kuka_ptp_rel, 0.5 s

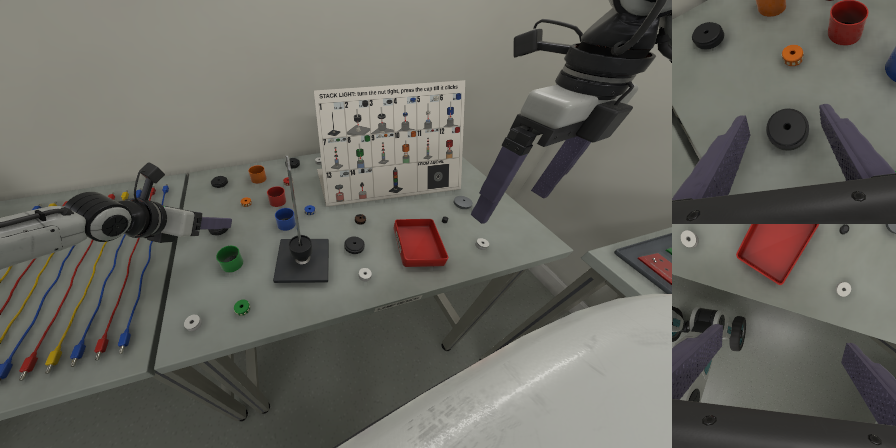R joints 58 91 -30 120 -75 114 -148, 304 -422 231, 0 0 -100, 0 -100 0, 128. L joints 91 24 -116 72 88 -22 14, 687 52 43, 54 -46 -71, -64 -77 0, 75. Torso joints 326. Base. Head -25 46. Camera 143 -34 496, 63 -30 -72, -43 -90 0

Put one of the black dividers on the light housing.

L: PTP_REL {A1 -2.57, A2 -2.38, A3 -0.15, A4 -4.61, A5 4.02, A6 1.36, A7 -4.79}
